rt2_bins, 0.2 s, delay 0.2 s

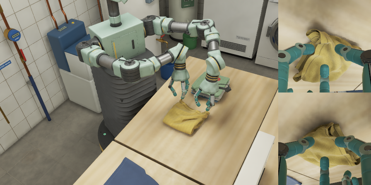R 477 103 890, 23 -16 -96, 77 63 8, 42, tips 0 -29 146, 25 15 146, -25 14 147. L 619 144 889, 5 -24 -97, 95 -28 12, 42, tips 0 29 147, 25 -14 147, -25 -15 146. Base. Camera 1344 -623 1900, -66 36 -65, 55 83 -9

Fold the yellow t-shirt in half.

0 130 128 126 135 130 118 179 128 128 128 128 128 128 128 128 128 126 125 127 132 133 153 179 128 128 128 128 128 128 128 128 128 128 128 128
